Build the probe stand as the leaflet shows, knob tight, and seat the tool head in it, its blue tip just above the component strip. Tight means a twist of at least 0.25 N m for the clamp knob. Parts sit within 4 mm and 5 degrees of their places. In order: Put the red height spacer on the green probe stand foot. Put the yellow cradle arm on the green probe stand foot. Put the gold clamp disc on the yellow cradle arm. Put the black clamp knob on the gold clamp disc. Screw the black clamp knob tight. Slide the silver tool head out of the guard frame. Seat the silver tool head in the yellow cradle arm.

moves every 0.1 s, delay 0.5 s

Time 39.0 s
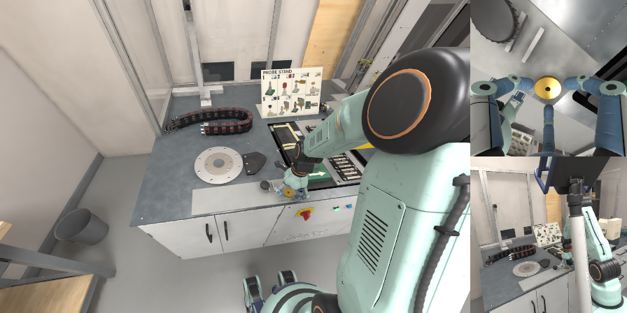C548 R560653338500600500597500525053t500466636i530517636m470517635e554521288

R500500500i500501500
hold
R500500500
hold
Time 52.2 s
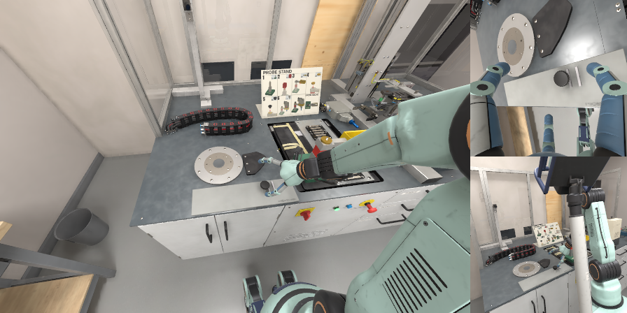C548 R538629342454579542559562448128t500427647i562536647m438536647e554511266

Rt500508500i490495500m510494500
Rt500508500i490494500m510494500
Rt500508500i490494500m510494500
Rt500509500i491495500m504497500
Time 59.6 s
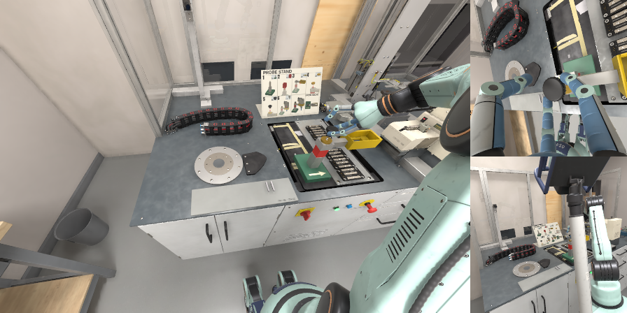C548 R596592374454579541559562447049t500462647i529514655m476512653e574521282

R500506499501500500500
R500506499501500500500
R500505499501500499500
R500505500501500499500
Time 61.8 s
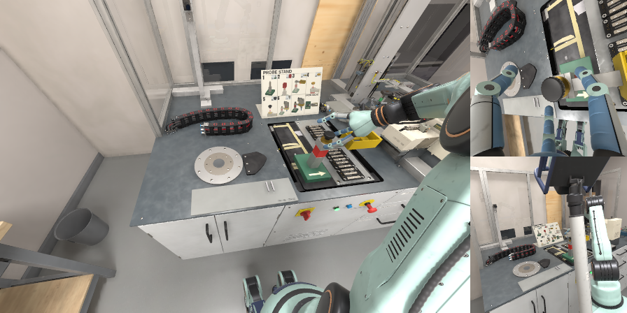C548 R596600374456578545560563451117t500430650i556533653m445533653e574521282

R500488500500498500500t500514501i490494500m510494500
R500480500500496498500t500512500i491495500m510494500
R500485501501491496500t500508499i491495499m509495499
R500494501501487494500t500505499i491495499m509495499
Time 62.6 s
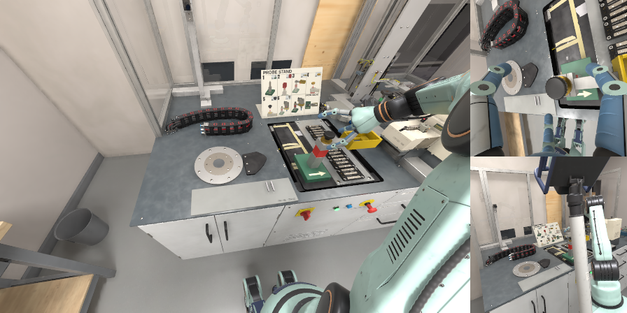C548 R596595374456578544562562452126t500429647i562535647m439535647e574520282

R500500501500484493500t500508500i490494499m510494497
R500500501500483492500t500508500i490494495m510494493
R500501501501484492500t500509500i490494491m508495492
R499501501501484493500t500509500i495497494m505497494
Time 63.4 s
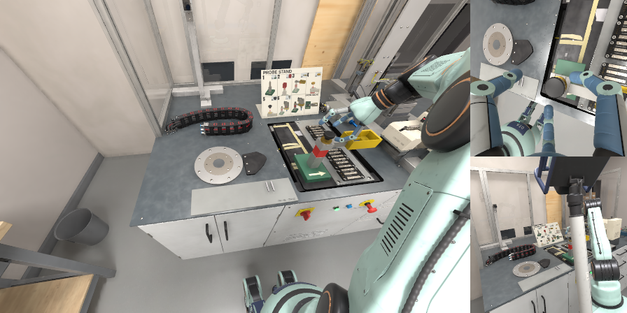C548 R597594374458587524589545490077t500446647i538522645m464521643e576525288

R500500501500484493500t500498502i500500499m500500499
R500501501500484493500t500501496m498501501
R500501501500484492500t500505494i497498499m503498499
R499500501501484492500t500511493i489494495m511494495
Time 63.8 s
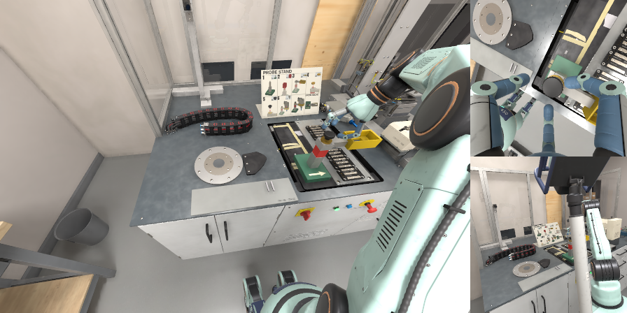C548 R597594374464592516593535512057t500460642i531518637m470517636e576527291

R499500501501484492500t500500499i502501501m498501501
R499500500500483492500
R499500500500483492500
R500501501500484493500m497502501
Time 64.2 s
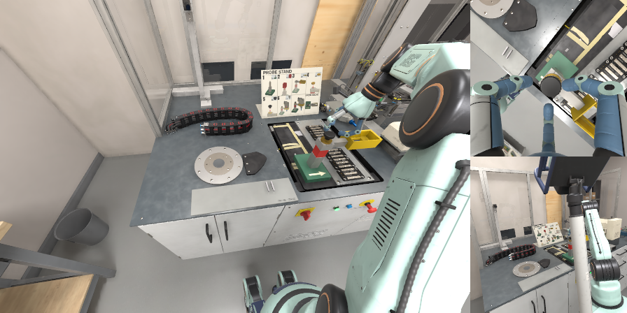C548 R597594374471595508590524535051t500464640i528516635m472516635e574528293

R499501501501484492500t500499500m499501500
R499501500501484492500
R499500500500486493500
R500500500500488494500
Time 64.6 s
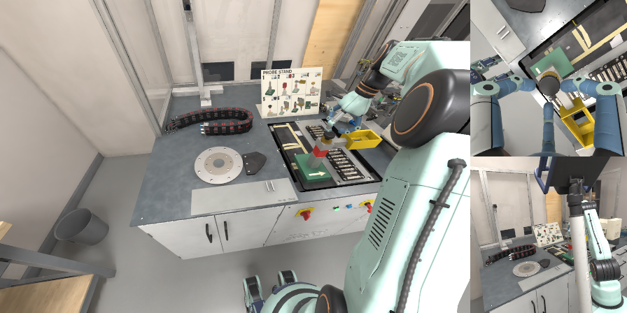C548 R597595374482598503581513557046t500468635i526515635m473515635e572528295

R500500501500490496500
R500500500500493497500
R500500500500496498500
hold
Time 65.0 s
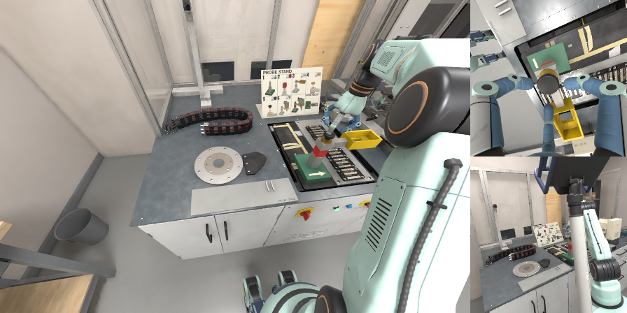C548 R597595374493600501565504576053t500466636i530517636m470517636e569527294

R500500500
hold
hold
hold
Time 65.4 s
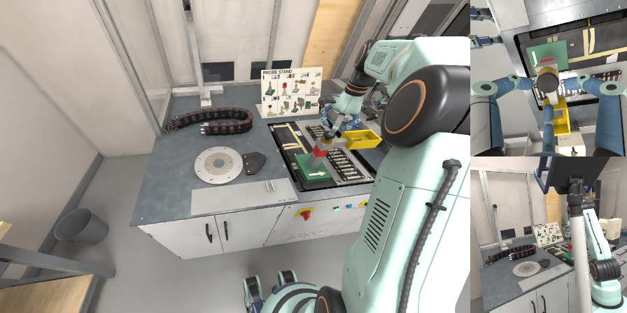C548 R597595375500600500554500584053t500466636i530517636m470517636e568527294

hold
R500508500
R500515499501501500500
R500517499
R500515499
R500513500
R500510500
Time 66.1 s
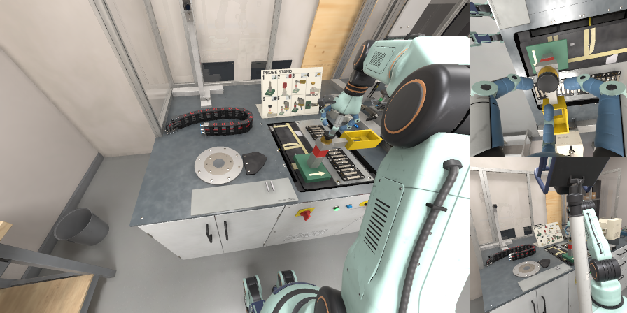C548 R597595375501600500552499585053t500466636i530517636m470517636e567527294

R500505500
hold
R500500500
hold
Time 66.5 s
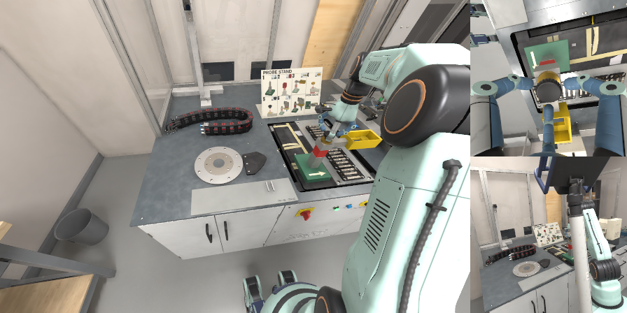C548 R597602374500600501553499585053t500466636i530517636m470517636e567527294

Rt500504497i496498497m504498497
Rt500506497
Ri496498497m504498497
Rt500502499i497498499m503498499
Ri495497500m505497500
Rm504497500
Rt500496501i500499500m504497500
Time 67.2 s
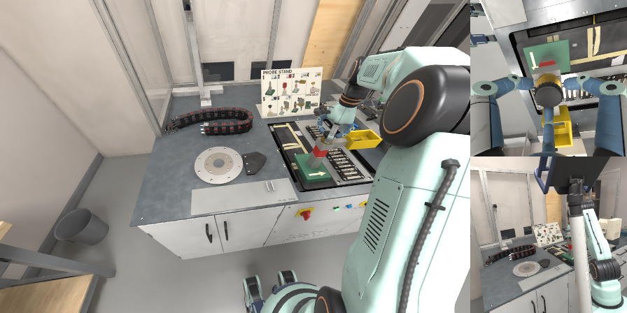C548 R597604374501600501553499585051t500467635i529517635m471517635e567527294

Rt500504498i492495496m508495496
Rt500511495i484491490m516491490
Rt500517491i477487484m522487484
Ri477488484m522488484
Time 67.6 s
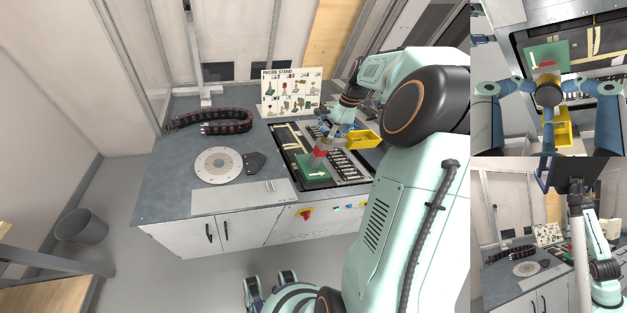C548 R597604374501600501553499585041t500471633i524514633m476514633e567527294

Rt500514493
hold
hold
R500501500
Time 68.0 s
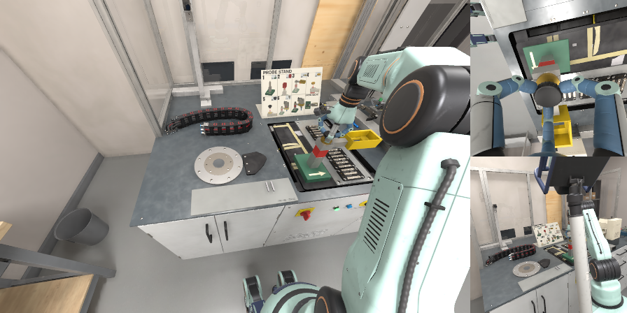C548 R597605374500600501553499585035t500473631i522512632m478512632e567527294

R500503500
R500504500
hold
R500500500
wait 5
R500500500500510500500t500511494i480490488m520491488
R500500500500521500500t500510496i482491490m518492490
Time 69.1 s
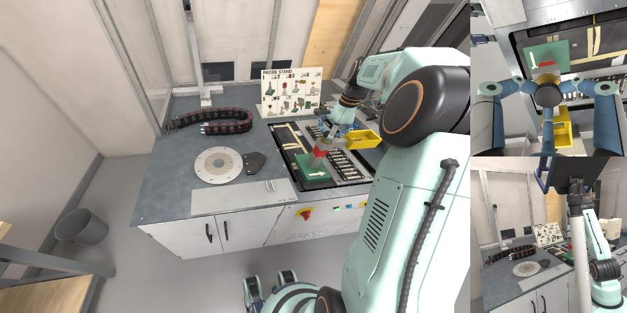C548 R597605375500600501553499585035t500474631i522512632m478512632e567527294

R500500500500535500500t500509496i483492491m517493491
R500501500500546500500t500508496m516493491
R500501500500551500500t500508496i484493491m515493492
R500501500500551500500
R500501500500552500500t500507497i485494492
R500501500500551500500m514494493
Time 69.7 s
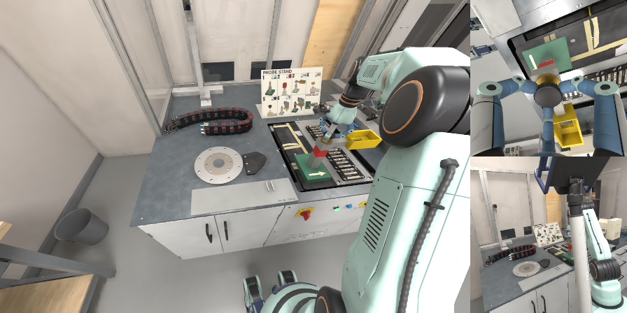C548 R597605375500600501570499571035t500473632i523512632m478512632e567527295

R500501500500552500500
R500501500500551500500
R501501500500552500500
R501501500500553500500
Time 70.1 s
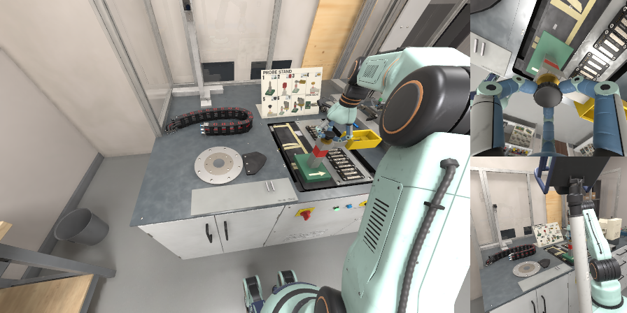C548 R597605374500600501600500504036t500473632i523512632m478512632e568527295

R501501500500552500500i485495493
R501501500500549500500
R501501500500540500500
R501501500500527500500
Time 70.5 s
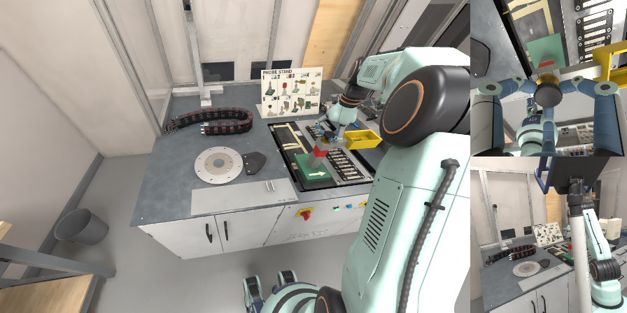C548 R597605374500600501574500433036t500473632i523512632m478512632e568527294

R501501500500515500500
hold
hold
R500500500500500500500
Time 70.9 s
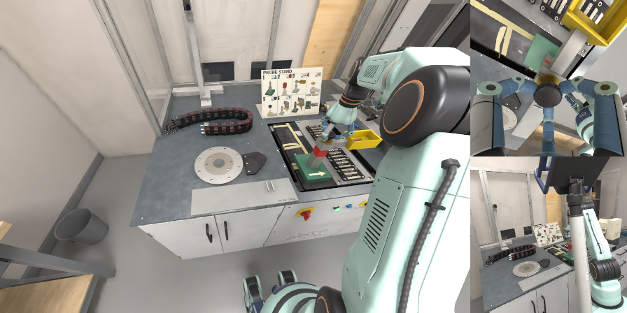C548 R597605374500600501509501400036t500473632i522512632m478512633e568527294

hold
hold
hold
R501501500500499500500t500506497i487495494m512495494
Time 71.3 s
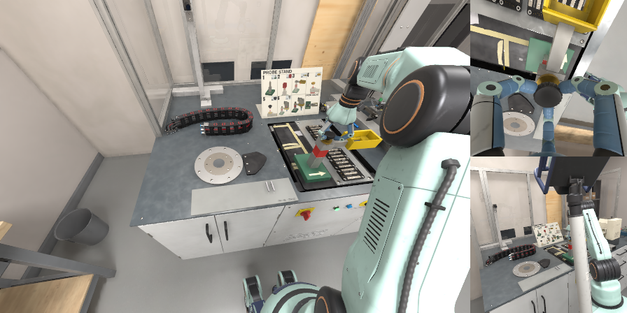C548 R597605374500600501489501401036t500473632i522512632m478512633e567527294

Rt500502499i494498498m505498498
R501501500500499500500t500499500i501500500m500500501
R501501500500498500500t500497500i502501500m498501500
R501501500500496500500t500496501i504502500m497502500
R501501500500493500500t500494503i507504502m494505501
R500500500500485500500t500496503i505503502m494505502
R500500500500474500500t500499501m496503501
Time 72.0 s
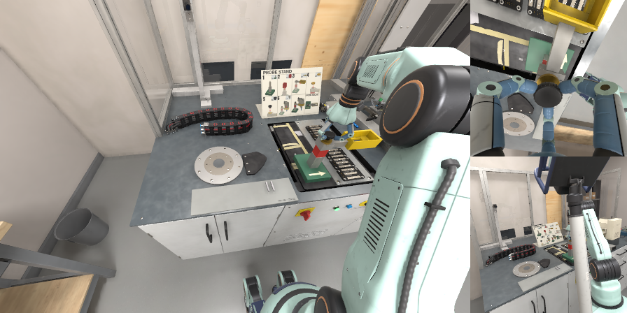C548 R597605374500600501490501400036t500472632i522513633m478512633e567527294

R500500500500461500500m499500500
R500500500500451500500
R500500500500446500500
R501500500500446500500m501500500
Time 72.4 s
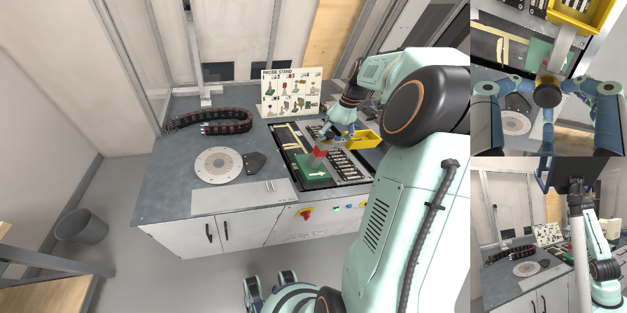C548 R597605374500600501497501400046t500468633i526515633m474515633e567527294

R501500501500445500500
R500500501500445500500
R500500500500445500500
R500500500500445500500
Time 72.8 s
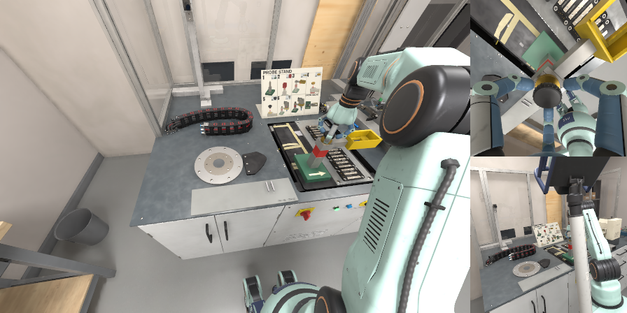C548 R597605374500600500549500413051t500467634i529516635m470517634e567527294

R500500501500446500500
R500500501500445500500
R500500500500445500500
R500500500500446500500
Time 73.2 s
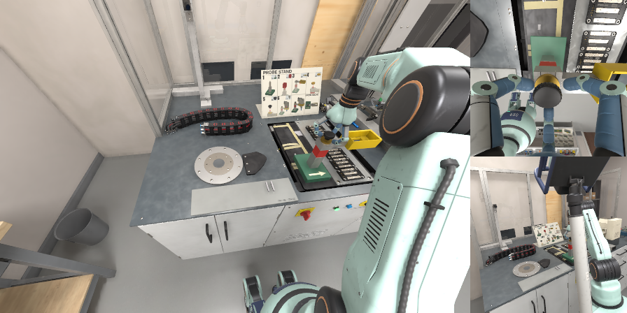C548 R597605374501600501597499476051t500467634i529516635m471517634e567527294

R499500500500446500500
R499500500499445500500
R500500500499446500500
R500500501500446500500
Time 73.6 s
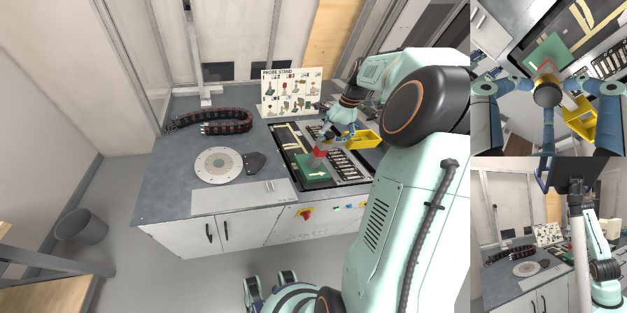C548 R597605374501600501583499556051t500467634i529516635m471517634e567527294

R500500500500446500500
R499500499500446500500
R499500499500445500500
R500500500500446499500
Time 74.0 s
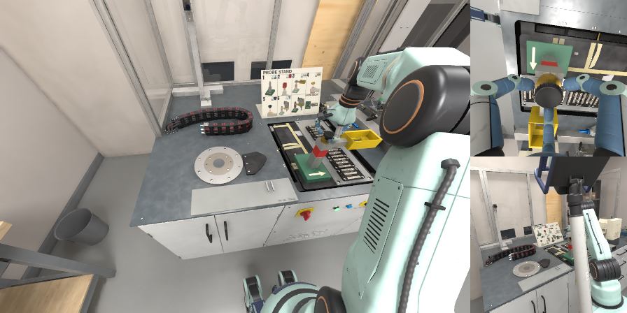C548 R597605374500600501516499599051t500467634i529516635m471517634e567527294

R500500500500445499500
R500500500500445500500
R500500500500444500500
R500500499500446500500
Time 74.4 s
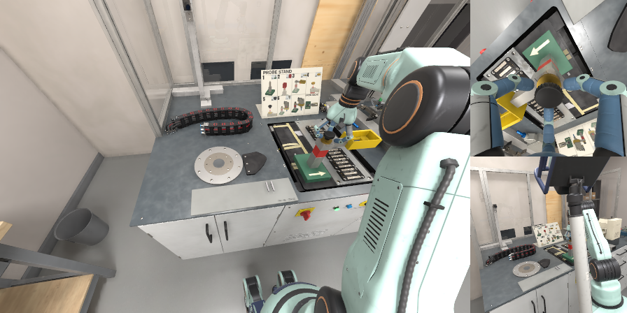C548 R597605374500600501438499579051t500467634i529516635m471517634e567527294

R500500499500446500500
R500500500500448500500
R500500500500458500500
R500500500500471500500
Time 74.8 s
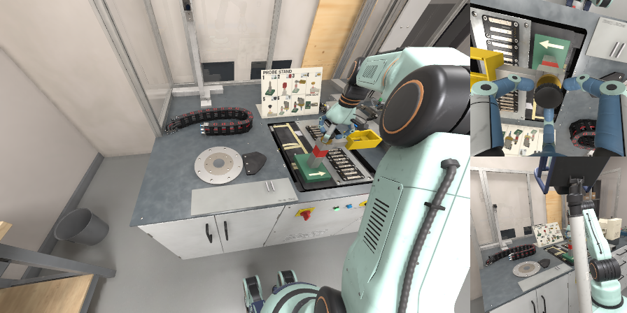C548 R597605374501600501400500509051t500467634i529516635m471517634e567527294

R500500500500486500500
R500500500500496499500
hold
R500500500500500500500
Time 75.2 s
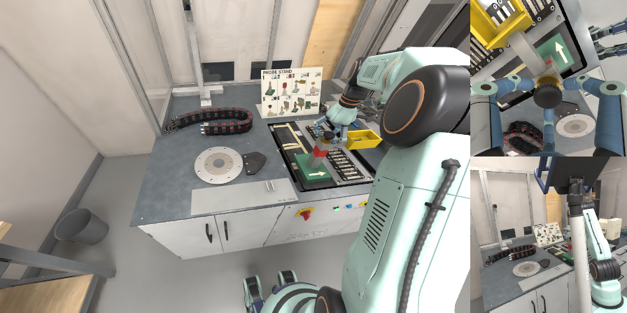C548 R597605374500600501425501434051t500467634i529516635m471517634e567527294

hold
Rt500505498i496498498m504497498
R500500500500501500500
R500500500500502500500
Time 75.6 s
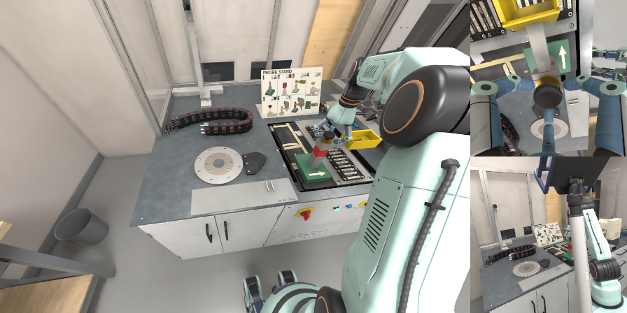C548 R597605374501600501445501417051t500467634i529516635m471517634e567527294

R500500500500502500500t500501500i495497499m505497500
R500500500500503500500t500496502i495497500
R500500500500506500500m504498500
R500500500500510500500t500499500i498499499m502499499
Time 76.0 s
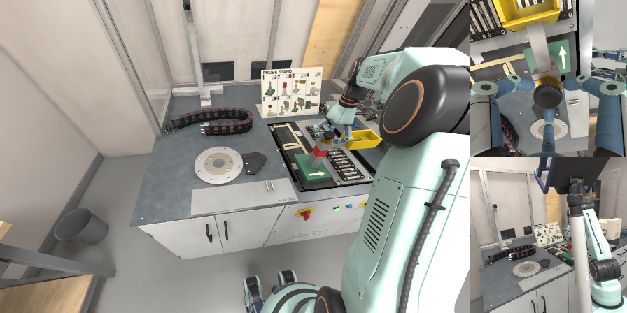C548 R597605374501600501445501417049t500468634i528516634m472516634e567527294

R500500500500519500500t500505498i494497496m507496496
R500500501500529500500t500509496i489494493m511493493
R501500501500541500500t500508496i489494493m512492492
R501500501500549500500t500506497m511492493
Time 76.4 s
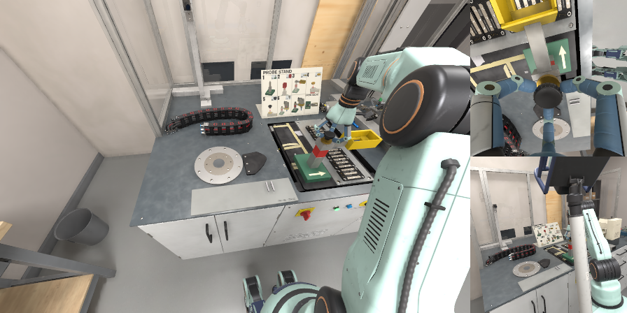C548 R597605374501600501442501419040t500470633i523513633m476513633e567527294

R501500501500553500500
R501499501500554500500
R501499501500555500500
R502499501501554500500
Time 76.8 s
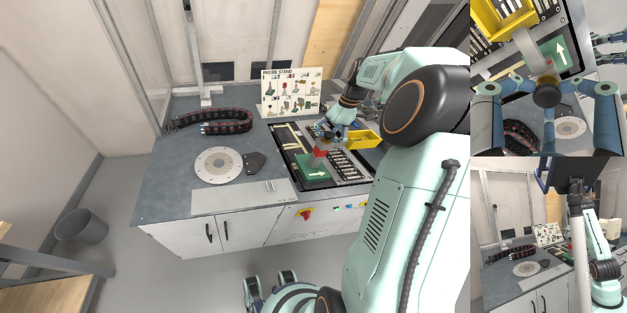C548 R597605374501600501422501438037t500471633i522512632m478514632e567527294

R502499500501554500500
R502499500500554500500
R502500500500555501500
R502499499500554501500
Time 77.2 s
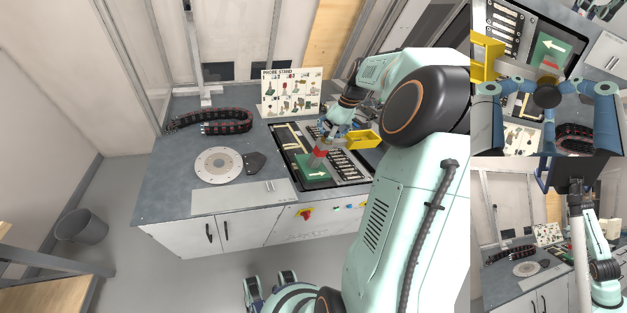C548 R597605374501600501400501510036t500472632i522511631m479514632e567527294

R502499499500554500500i489496495
R502500499500554500500
R502499498501554500500
R502499498500555500500
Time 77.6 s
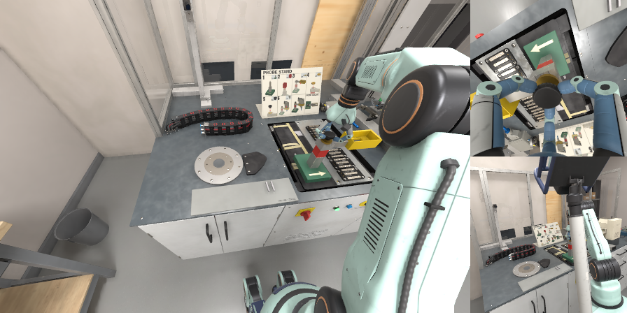C548 R597605375501600501439500579036t500472632i522511631m479514632e567527294

R501500498500555500500
R501500498500555500500
R501499498501555500500
R500499498501555500500i488496494m509492494
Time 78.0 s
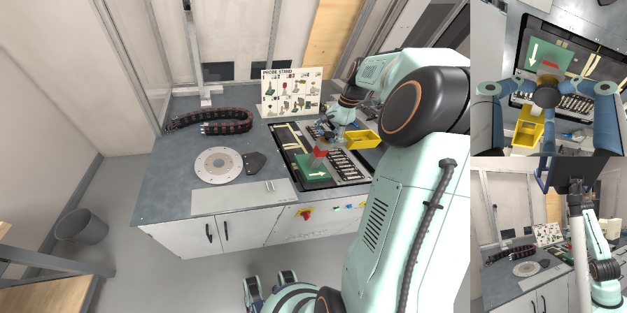C548 R597605375501600501514499599036t500472632i522511632m479514632e568527295

R500500498500555500500
R500500498500554500500
R500499499500554500500
R499499499500555500500
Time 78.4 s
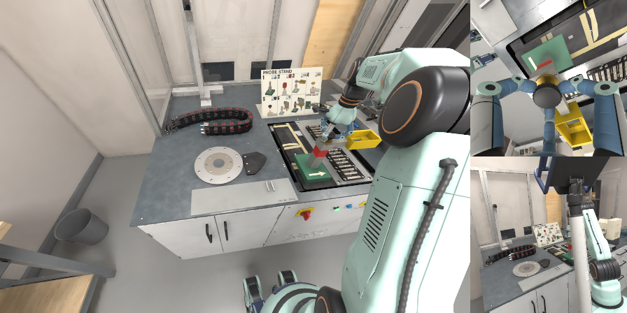C548 R597605375501600501581499558036t500472632i522511632m479514632e568527295

R499500499500555500500
R499500499501553500500
R499499500501554500500
R499499500500552500500
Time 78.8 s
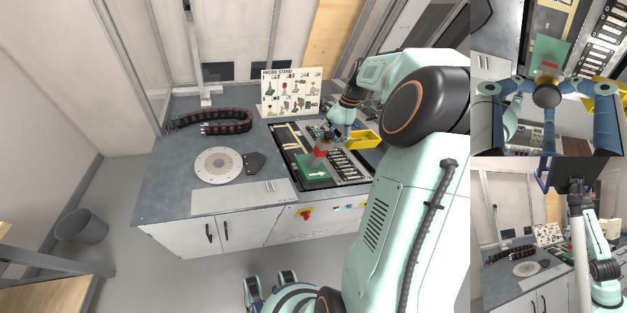C548 R598605374501600501598499481036t500471632i521511632m479514632e567527294

R499500500500541500500
R499500500500529500500
R500499501500515500500
hold
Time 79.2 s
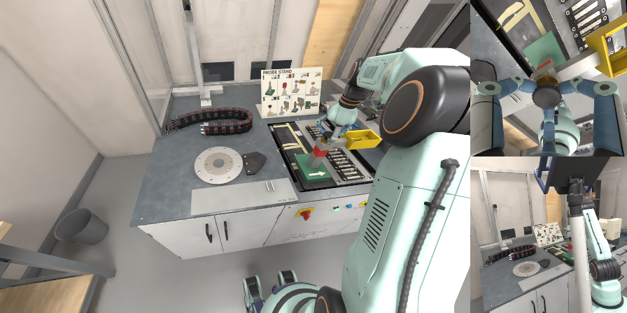C548 R597605374500600501554501416036t500471632i521511632m479513632e567527294

Rt500505498i490497495m509493494
Ri489496494m510492493
Rt500504498i492497496m508494495
Rt500501500i497499499m503498499
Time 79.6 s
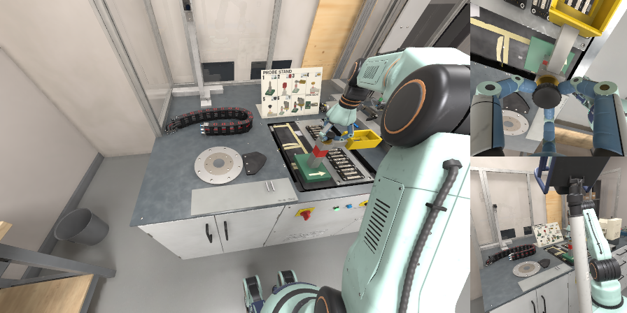C548 R597605374500600501494501400036t500471632i521512632m479513632e567527294

Rt500499500i501500500m499500500
R500500500500499500500t500497500i503501500m498501500
R500500500499498500500t500495501i504502500m496502500
R500500500499496500500t500494503i507504502m494503502
R500501500500492500500t500498501m495502502
R500500500500484500500
R500500500500474500500t500501500i501501501
R500500500500462500500
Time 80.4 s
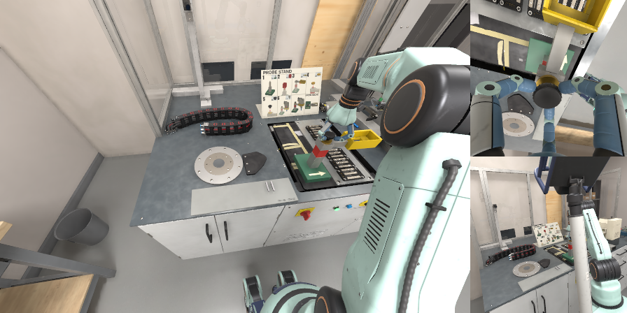C548 R597605374501600501491502400040t500470633i523513632m477515633e567527294

R501500500500451500500
R501500500500446500500
R500500501500445500500
R500500501500445500500
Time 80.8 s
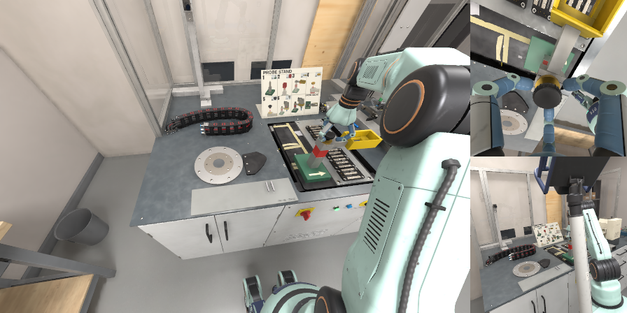C548 R597605374500600501504501400051t500466634i529516634m471517634e567527294

R500500500500446500500
R501500500500446500500
R500500501500446500500
R500500501500445500500
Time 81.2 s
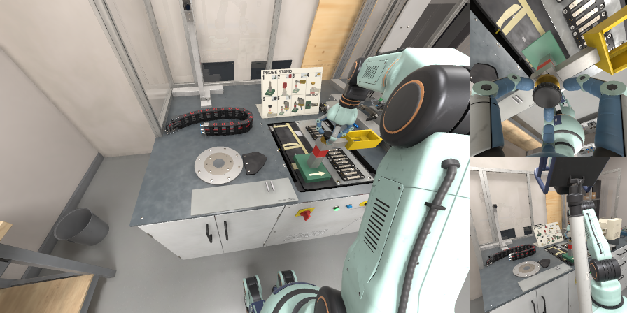C548 R597605374501600501565500424051t500466635i529517634m471517634e567527294

R500500501500445500500
R500500500500445500500
R500500500500446500500
R499500500500445500500
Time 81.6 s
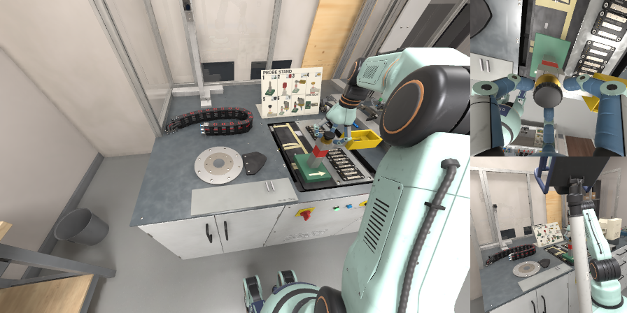C548 R597605374501600501600499496051t500466635i529517634m471517634e568527294

R499500500500444500500
R500500500500445499500
R500500500500446499500
R499500500499446500500
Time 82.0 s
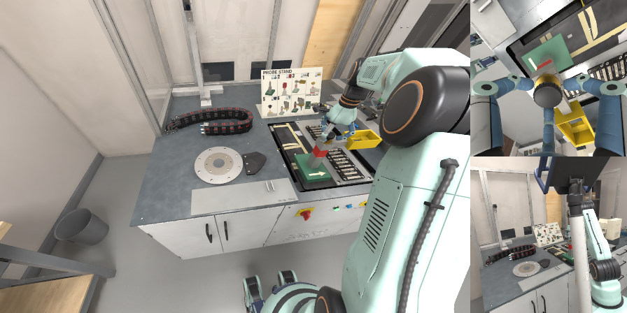C548 R597605374500600501571499571051t500466635i529517634m471517634e568527294

R499500500499446500500
R500500500500446500500
R500500500500446500500
R500500499500445500500
